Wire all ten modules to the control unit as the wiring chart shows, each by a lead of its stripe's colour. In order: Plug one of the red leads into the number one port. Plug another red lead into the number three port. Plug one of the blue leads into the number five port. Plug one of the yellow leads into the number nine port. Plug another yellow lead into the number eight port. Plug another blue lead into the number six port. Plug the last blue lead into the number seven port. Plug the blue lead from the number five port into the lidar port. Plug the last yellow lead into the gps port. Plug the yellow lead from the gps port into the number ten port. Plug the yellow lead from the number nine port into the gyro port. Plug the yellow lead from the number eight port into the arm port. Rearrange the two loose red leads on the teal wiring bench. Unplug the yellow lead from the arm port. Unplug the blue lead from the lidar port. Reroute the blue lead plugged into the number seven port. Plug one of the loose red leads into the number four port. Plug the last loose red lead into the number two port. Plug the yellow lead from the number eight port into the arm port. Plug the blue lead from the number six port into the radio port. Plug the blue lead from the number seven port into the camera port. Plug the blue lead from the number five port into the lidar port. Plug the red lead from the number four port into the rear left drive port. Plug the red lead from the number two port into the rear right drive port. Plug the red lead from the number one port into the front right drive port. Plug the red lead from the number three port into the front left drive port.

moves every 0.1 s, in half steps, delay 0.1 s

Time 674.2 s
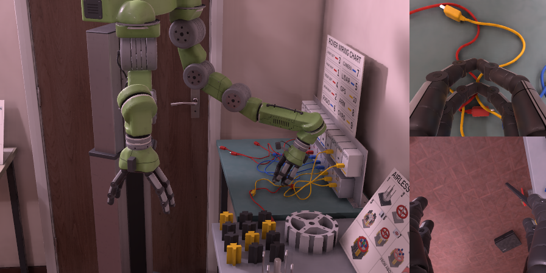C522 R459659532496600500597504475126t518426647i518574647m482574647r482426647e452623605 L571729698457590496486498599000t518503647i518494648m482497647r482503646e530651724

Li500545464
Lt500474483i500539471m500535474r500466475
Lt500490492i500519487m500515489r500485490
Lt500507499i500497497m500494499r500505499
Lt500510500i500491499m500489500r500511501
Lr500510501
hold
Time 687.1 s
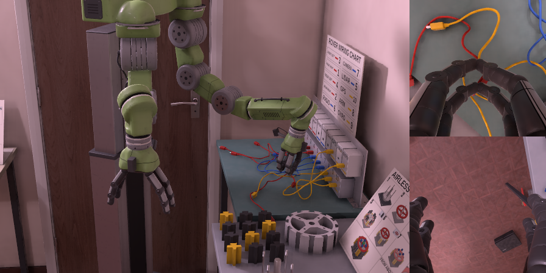C522 R459659532496600500597504475126t518426647i518574647m482574647r482426647e452623605 L578711684489599509554499584000t518502647i518493648m482497647r482505646e519652718

L484476500488492484500
L482478502488490484500
L482480504490488484500
L482482504490486486500
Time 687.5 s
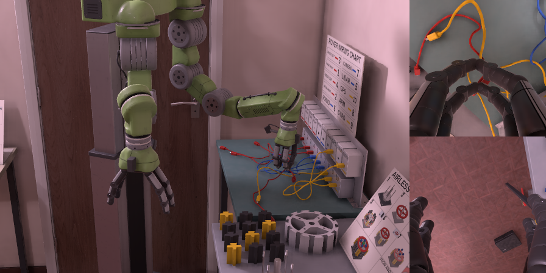C522 R459659532496600500597504475126t518426647i518574647m482574647r482426647e452623605 L576706684501600500547500588000t518502647i518493648m482497647r482505646e510656723

L484484504492488488500
L488488504494492490500
L492492502494494494500
L494494502496496496500
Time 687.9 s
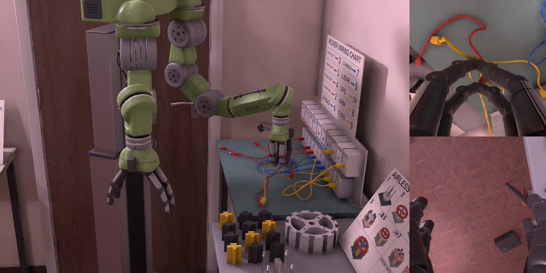C522 R459659532496600500597504475126t518426647i518574647m482574647r482426647e452623605 L573703684509599495541501591000t518502647i518493648m482497647r482505646e505658726

hold
hold
hold
hold
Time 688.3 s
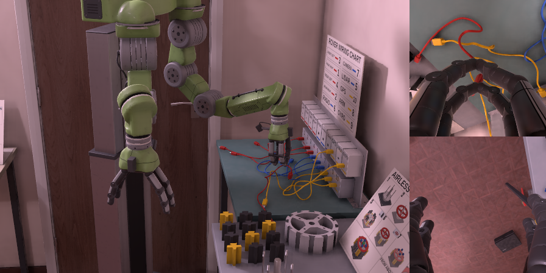C522 R459659532496600500597504475126t518426647i518574647m482574647r482426647e452623605 L573703684510599494540501591000t518502647i518493648m482497647r482505646e504658727

hold
hold
hold
hold
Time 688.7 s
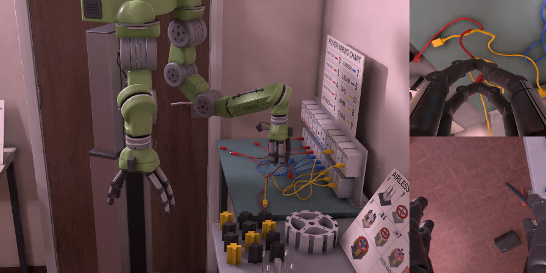C522 R459659532496600500597504475126t518426647i518574647m482574647r482426647e452623605 L573703684509599494541501591000t518502647i518493648m482497647r482505646e504658727

hold
hold
hold
hold
